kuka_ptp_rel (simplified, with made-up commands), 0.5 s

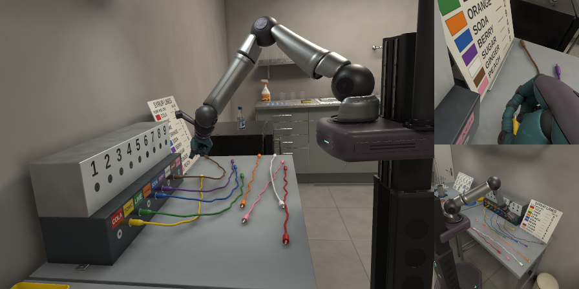R joints 40 58 32 96 76 -53 -15, 588 -257 97, 42 -6 -91, -14 -99 0, 0, tips 17 41 106, 20 50 107, 7 44 70, -10 40 62, -21 40 56. Torso joints 806. Base. Camera 397 965 416, 7 -97 -21, -100 -5 -7

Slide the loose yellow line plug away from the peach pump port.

PTP_REL {A1 -0.32, A2 10.44, A3 -4.49, A4 -5.50, A5 -8.70, A6 2.77, A7 5.42}
SET_middle({middle_x 0.1, middle_y 0.1, middle_z -4.7})
SET_ring({ring_x 0.1, ring_y -0.2, ring_z -2.7})
SET_little({little_x -0.6, little_y 0.9, little_z -2.9})
